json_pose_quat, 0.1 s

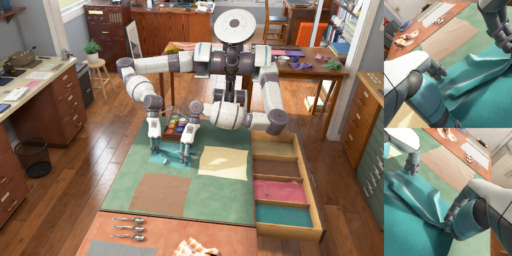R 686 -371 842, -1 0 -100, 99 12 -1, 0, tips 22 57 150, 25 74 154, 6 65 151. L 696 -202 829, 1 0 -100, -100 10 -1, 119, tips 22 14 152, 30 -130 153, 6 -130 154. Base. Camera 1984 13 1849, -83 -12 -55, -14 99 0
{"right": {"position": [0.686, -0.371, 0.842], "rotation": [0.005, -0.664, -0.748, 0.005], "gripper": 0.000, "thumb": [0.022, 0.057, 0.150], "index": [0.025, 0.074, 0.154], "middle": [0.006, 0.065, 0.151]}, "left": {"position": [0.696, -0.202, 0.829], "rotation": [0.004, -0.672, 0.740, -0.003], "gripper": 0.119, "thumb": [0.022, 0.014, 0.152], "index": [0.030, -0.130, 0.153], "middle": [0.006, -0.130, 0.154]}, "base": [0.000, 0.000, 0.000]}

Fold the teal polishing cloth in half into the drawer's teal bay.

{"right": {"thumb": [0.027, 0.084, 0.137], "index": [0.029, 0.047, 0.144], "middle": [0.007, 0.061, 0.149]}, "left": {"position": [0.696, -0.203, 0.834], "rotation": [-0.005, -0.666, 0.746, 0.002], "gripper": 0.105, "thumb": [0.022, 0.001, 0.154], "index": [0.029, -0.120, 0.154], "middle": [0.006, -0.123, 0.154]}}
